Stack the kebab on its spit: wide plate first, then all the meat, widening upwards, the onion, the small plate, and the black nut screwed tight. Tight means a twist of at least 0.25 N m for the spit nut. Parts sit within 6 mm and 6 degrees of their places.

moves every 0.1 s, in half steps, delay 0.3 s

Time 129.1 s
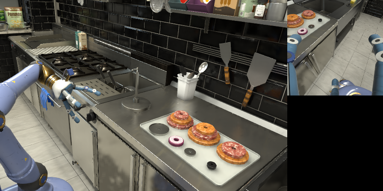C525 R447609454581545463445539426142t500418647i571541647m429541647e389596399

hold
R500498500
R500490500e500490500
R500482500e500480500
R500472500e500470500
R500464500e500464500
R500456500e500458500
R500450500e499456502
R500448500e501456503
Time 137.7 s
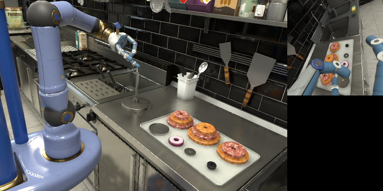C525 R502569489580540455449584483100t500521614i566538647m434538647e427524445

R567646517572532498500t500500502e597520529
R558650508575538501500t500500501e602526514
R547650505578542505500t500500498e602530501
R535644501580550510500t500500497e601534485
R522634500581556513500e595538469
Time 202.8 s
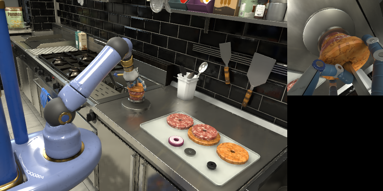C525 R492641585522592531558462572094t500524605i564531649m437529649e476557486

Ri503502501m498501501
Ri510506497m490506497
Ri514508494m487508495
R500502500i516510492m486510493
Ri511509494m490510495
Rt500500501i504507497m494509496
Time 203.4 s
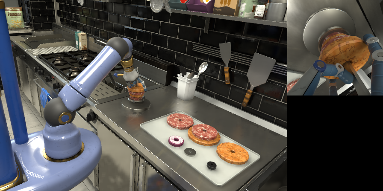C525 R492641585522592532558462572103t500524605i570534648m431532648e476557486

Ri499504499m498505498
Rt500500502
Rt500501502m501501500
Rt500501503
Rt500501504
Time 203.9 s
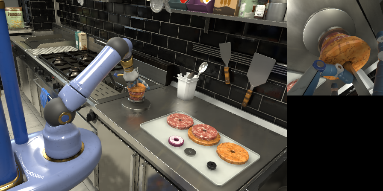C525 R492641585522592532558462572124t500525607i580546642m419545642e476557486

Rt500500503
R497496496
R488484483
R477472464
R484464441500502500500
R504464424499504502500t500500501e494452435
R543484416498510504500t500500503e508466433
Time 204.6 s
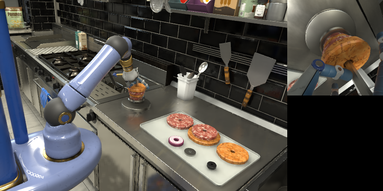C525 R489638581522592532558461571124t500525611i580546642m420546642e475553482

R580506419496514503500e521486443
R602520423496516503500t500500502e528500451
R608522426496518503500t500500501e532506458
R608520424496520503500e531508459
R607516421497522501500e528510460
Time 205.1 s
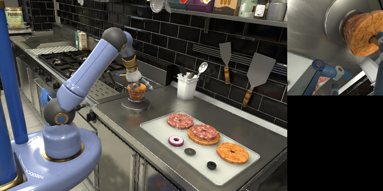C525 R503636561523593529565463566124t500525614i580546642m420546642e477545467

R603518421499524502500
R599518419498524504500
R594518421496524503500
R591516424497524501500
R593520423497522501500e532524471
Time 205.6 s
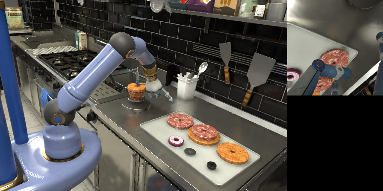C525 R531641540526594523578466552124t500525615i580546642m420546642e485548456

R599522421497522501500e537534469
R601524420497520501500
R599520426497518501500
R595518428499516502500
R591518433500516500500
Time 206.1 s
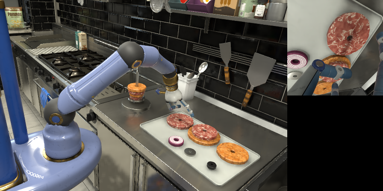C525 R557647519528595515588469536124t500525615i580546642m420546642e493556449

R573518447498510499500
R553516459498506499500
R528510478
R511502492
hold
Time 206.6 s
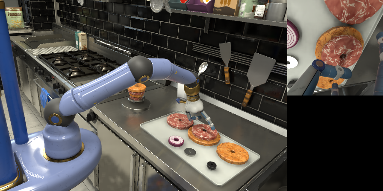C525 R579652503527596511592471527124t500525615i580546642m420546642e501566446

hold
R501516498500488500500
R503530495500476500500
R504536493501472498500e515524474
R503532495501472498500
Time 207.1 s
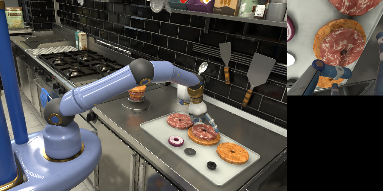C525 R580653502527595512591470529124t500525615i580546642m420546642e502568445

R502532496500482500500
R503532499500492500500
R502526501
R500518500
hold
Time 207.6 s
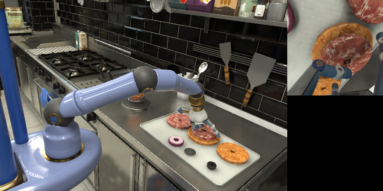C525 R580662501525595517584470546124t500525615i580546642m420546642e505574441

hold
R500500500
hold
Ri495497503m506497503
Ri492495504m509495504
Ri481490508m519489508
Ri481489507m519489507
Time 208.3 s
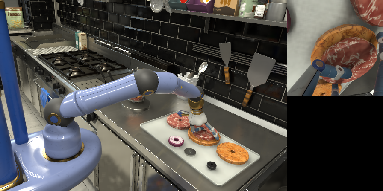C525 R580665501525595517584470546123t500525615i580546642m421545642e505575441

Ri480489506m520489506
Rt500499496i479490505m521490505
Ri480493505m520492505
Ri481495504m519495504
Rt500500496
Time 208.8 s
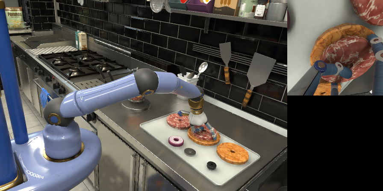C525 R580665501526595517584469546104t500525612i568535648m431536647e505575441

Rt500500496m519496505
Rm520495505
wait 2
R498478499
R491456505
R473436524500498500500
R451432545500496500500
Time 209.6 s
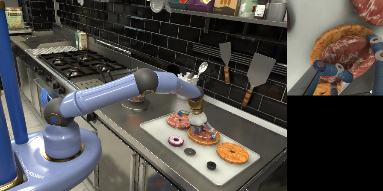C525 R580664501525595517584470546105t500525607i569535648m430536647e505574441

R438434559500494500500e473452514
R431440564500492500500
R430444566500490500500
R430444566500490500500
R430446566501490503500
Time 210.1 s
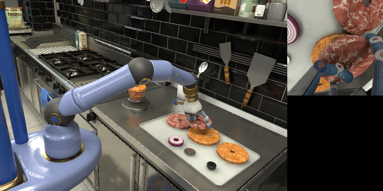C525 R569649511525595517582470548104t500525607i569534648m430535647e498562444

R428446565501488503500
R428446565500488500500e473474523
R428444565500488500500
R434442563500488500500
R435440564502488501500
